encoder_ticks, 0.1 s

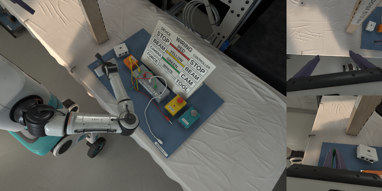R joints 58 53 -79 110 -95 37 -24, 462 -62 90, 24 69 -68, 95 -32 0, 13. L joints 116 72 -80 117 -79 105 -134, 408 336 365, 29 0 -96, 0 -100 0, 128. Torso joints 316. Base. Camera 153 -604 976, 30 20 -93, 56 -83 0
2703,2655,1145,3300,962,2468,1770,13,3363,2870,1137,3376,1145,3241,524,128,316,0,0,2048

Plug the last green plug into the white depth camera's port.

2792,2606,1154,3257,1032,2622,1721,0,3363,2871,1137,3376,1145,3241,524,128,316,0,0,2048
